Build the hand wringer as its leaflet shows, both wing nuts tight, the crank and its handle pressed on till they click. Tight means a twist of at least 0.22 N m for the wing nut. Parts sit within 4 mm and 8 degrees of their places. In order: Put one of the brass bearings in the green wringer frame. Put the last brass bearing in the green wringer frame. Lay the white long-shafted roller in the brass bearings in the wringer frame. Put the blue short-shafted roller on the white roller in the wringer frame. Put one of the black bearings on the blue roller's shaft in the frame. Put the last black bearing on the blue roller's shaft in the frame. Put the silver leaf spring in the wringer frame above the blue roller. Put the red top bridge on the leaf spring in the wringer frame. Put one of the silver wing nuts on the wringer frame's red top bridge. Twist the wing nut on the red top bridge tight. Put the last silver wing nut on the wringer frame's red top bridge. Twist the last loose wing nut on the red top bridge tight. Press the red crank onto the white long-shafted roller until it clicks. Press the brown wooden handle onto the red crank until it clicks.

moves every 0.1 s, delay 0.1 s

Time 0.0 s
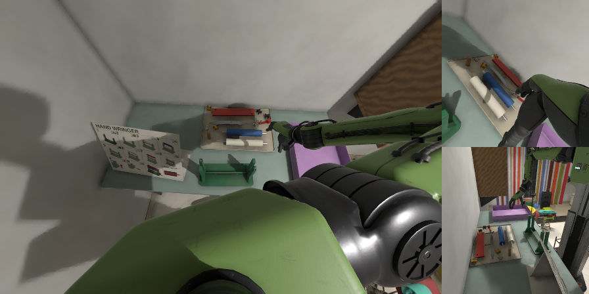C564 R565648337500600500470500595096t515488623i521606624m504606625r487607622e621548291

hold
B501500504
B502500514
B504500529
B506500543
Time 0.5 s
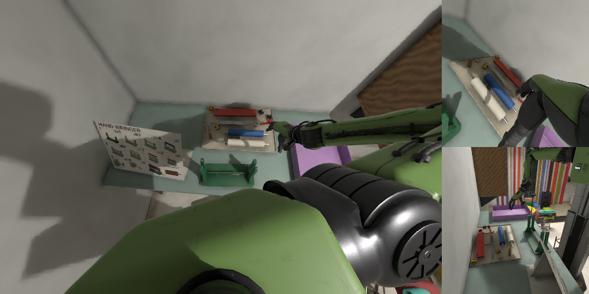C564 R565648337500600500470500595096t515488623i521606624m504606625r487607622e621548290

R498500502 B507500554
B509501562
B510501569
B510501571
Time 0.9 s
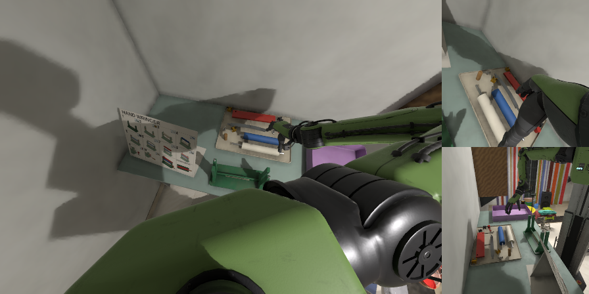C564 R565647338500600500470500595096t515488623i521606624m504606625r487607622e622548287

B510501571
B510501568
B509501563
B508501555
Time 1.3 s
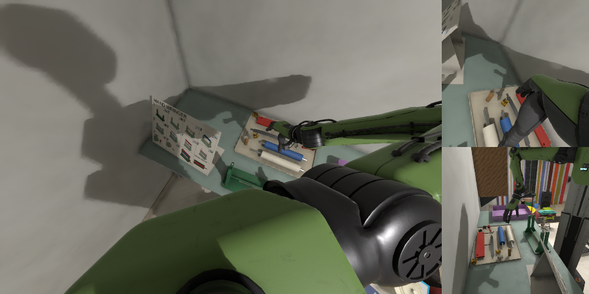C564 R565648337500600500470500595096t515488623i521606624m504606625r487607622e622548288

B506500544
B504500531
B502500517
R501500498
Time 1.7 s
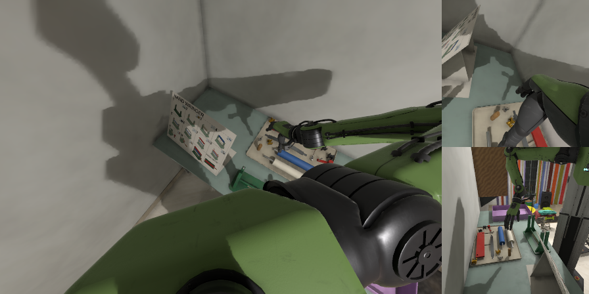C564 R565648337500600500470500595096t515488623i521606624m504606625r487607622e621548290

hold
hold
hold
hold
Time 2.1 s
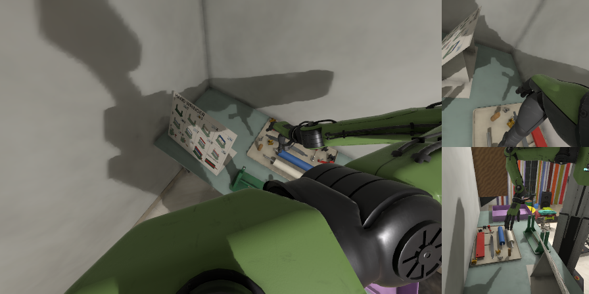C564 R565648337500600500470500595096t515488623i521606624m504606625r487607622e620548291

R504505500503508506500t500507501i500493501m500493500r500493500
R509512501507516511500t500511501i500488501m500488500r500488500
R512520499508516509500t500512501i500487501m500488500r500488500
R510527498508513505500t500512500i500489500m500488500r500488500
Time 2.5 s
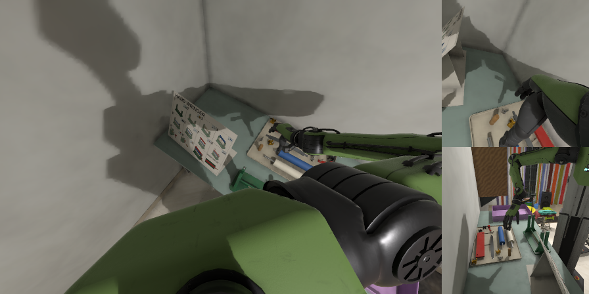C564 R567651338490599507485492598084t515497624i521595626m504597625r488597622e624559277

R505535498506508499500t500512500i500489500m500488500r500488500
R501539498504503493500t500512500i500490500m500488500r500488500
R496540496502499491500t500512500i500489500m500488500r500488500
R491540493500496490500t500511500i500488500m500488500r500488500
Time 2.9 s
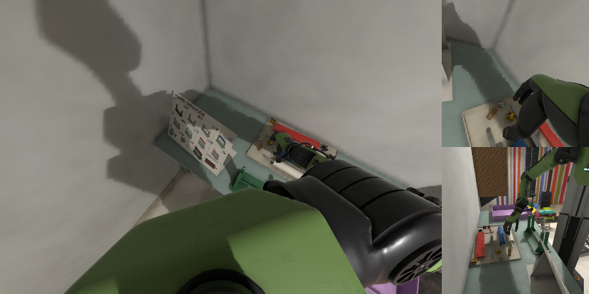C564 R570667337495599515494484599055t515512624i521582626m504582625r488582622e615590252

R484540491499493490500t500509500i500495500m500495500r500495500
R477538491498492491500t500502500i500496500m500496500r500496500
R474532493498493493500t500502500i500498500m500498500
R476525494498494495500t500505499i500494499m500497499
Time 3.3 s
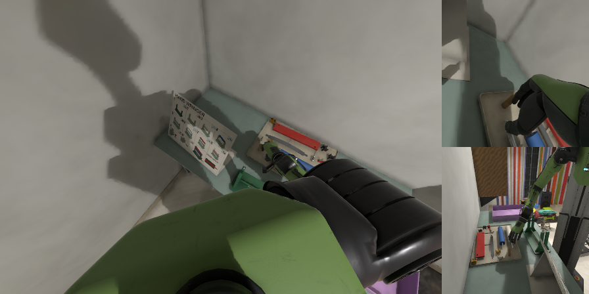C564 R562684334507599514482488598038t515520625i521573626m504573625r488573622e595611241

R485514496499496497500t500502500i500499500m500499500
hold
hold
hold
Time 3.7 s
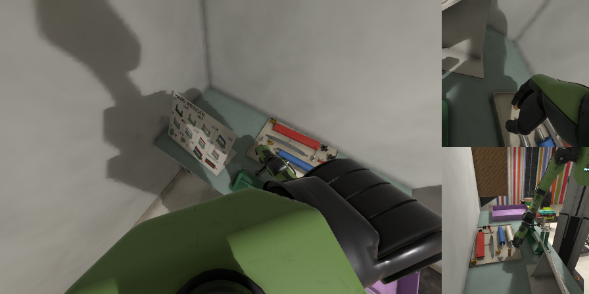C564 R557689332510599513477490597034t515523624i521571626m504571625r488572622e585618239

hold
hold
hold
R499500499
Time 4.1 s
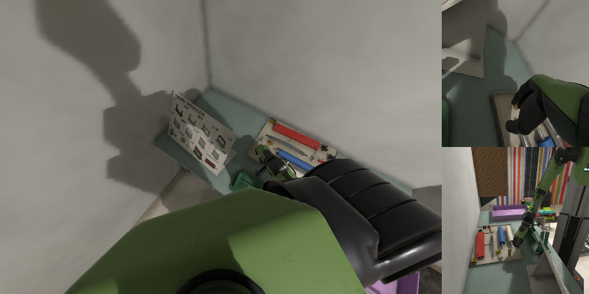C564 R557689332510599513477490597034t515522624i521571626m504572625r488572622e585618239

hold
R499500500500500500500
hold
R500500500
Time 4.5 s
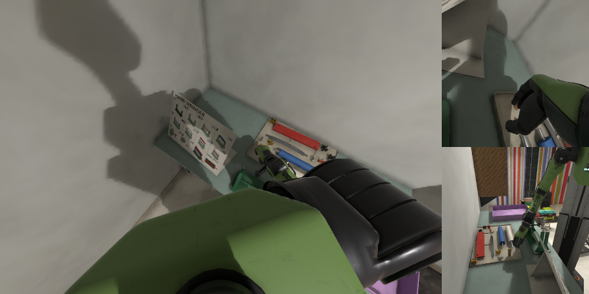C564 R557689332510599513477490597034t515522624i521571626m504572625r488572622e585618239

R501504500
R502511500
R501515500
R501516500500501501500
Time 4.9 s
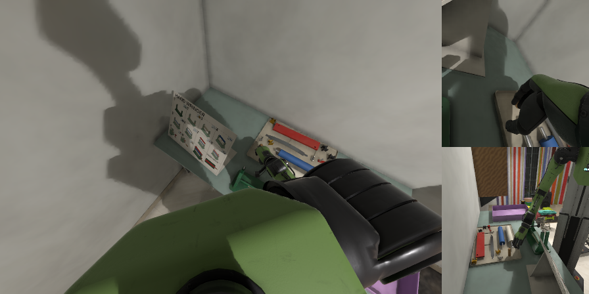C564 R557692332510599513477490597034t515522624i521571626m504571625r488572622e584618239

R501515500
R501513500
R501511500
R500509500
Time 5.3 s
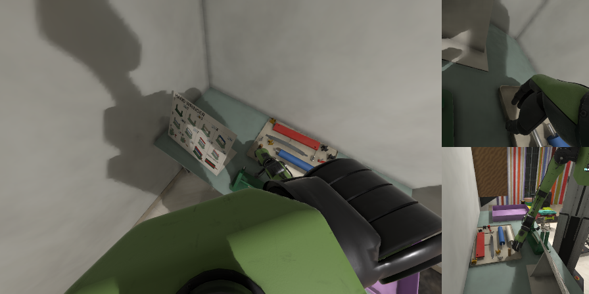C564 R558698332509599513478489597034t515522624i521571626m504571625r488572622e581620240

R499507500
R500505500
R499503499500500500500
R498501496
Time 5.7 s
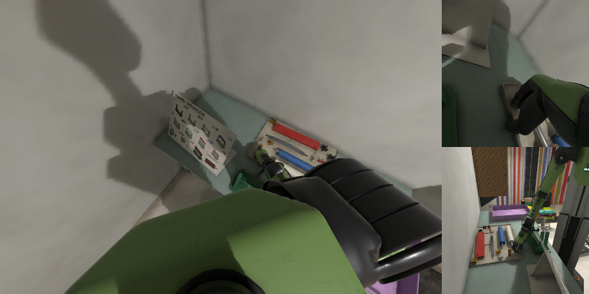C564 R558701332509599513478490597034t515522624i521571626m504571625r488572622e580621241

R497500494
R496500494500499500500
R495500494
R495500493499500501500
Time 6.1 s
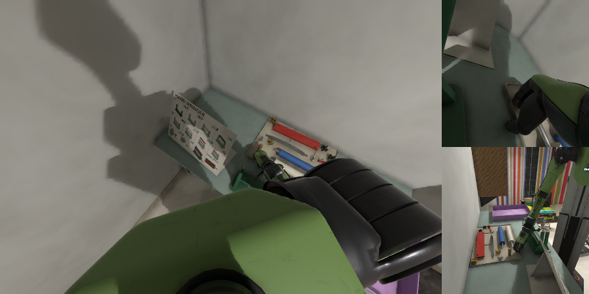C564 R556701330509599513477490597034t515523624i521572626m504571625r488572622e579621239

R495500492
R494500491i501496499
R493500491500499501500i502494499
R493500491
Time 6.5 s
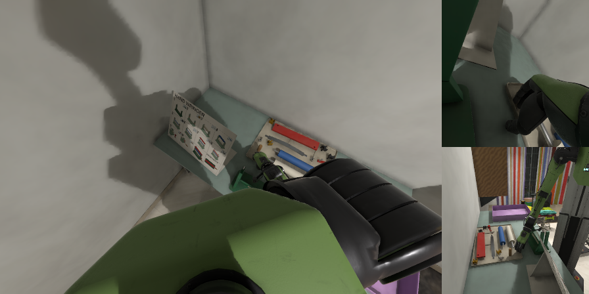C564 R555701327508599512477490597036t515523624i520575626m504571625r488572622e578621237

R493500492499499500500i502493499
R494500492
R495500493i501493499
R495500493
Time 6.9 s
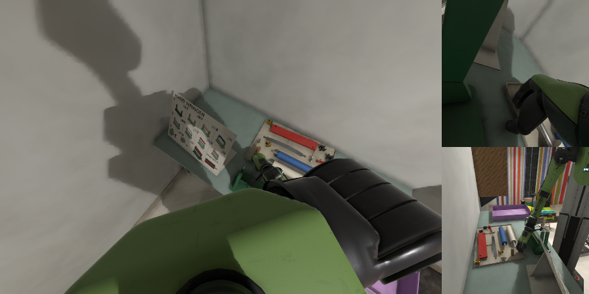C564 R553701325507599511476491597035t515523624i521573626m504571625r488572622e578621235

hold
R497500496500500500500i501494499
hold
Ri501494499
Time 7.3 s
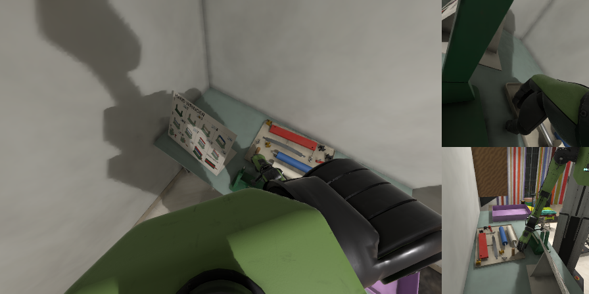C564 R553701324507599511476491597034t515523625i521572626m504571625r488572622e577621235

hold
R499500500i501493498
hold
R499499498
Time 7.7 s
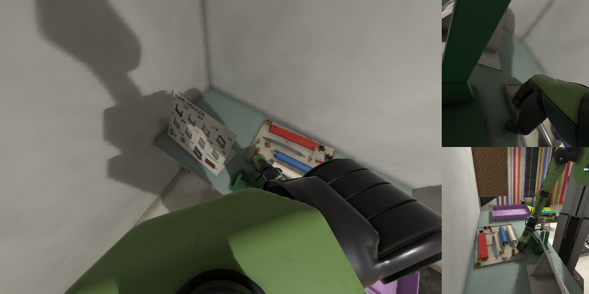C564 R553701325507599511476491597033t515523625i521570625m504571625r488572622e578621235

hold
Ri500495499
hold
Rt500496500i500499500m500503500r500503500
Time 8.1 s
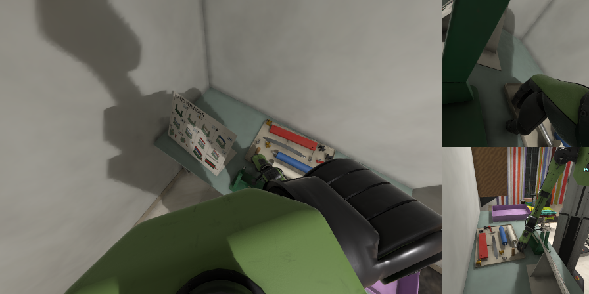C564 R553701324507599511476491597034t515522625i521570625m504571625r488572622e578621235

R498500497t500494500i501503500m500506500r500506500
R497500496i501504500
Ri500503500
R497500498t500498500i500502500
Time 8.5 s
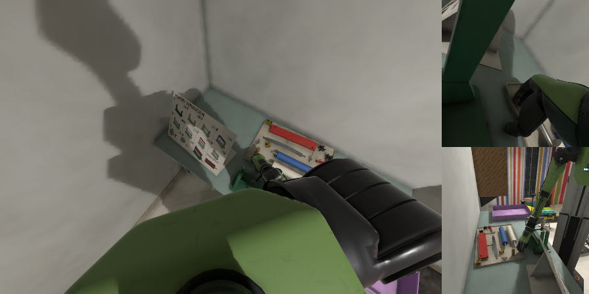C564 R553701324507599511476491597044t515517624i521576625m504577625r488578622e577621235

hold
R498499499i501501500
R500493500
R500486501
